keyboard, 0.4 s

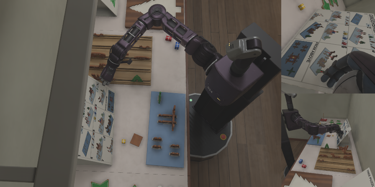R -179 1331 604, -39 92 9, -24 -1 -97, 19, tips 12 23 104, 20 55 106, 5 55 105, -8 34 55, -18 33 50. Base. Camera 1485, 0 93 37, 100 0 0

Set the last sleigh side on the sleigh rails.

> a28 f51 w55 q10
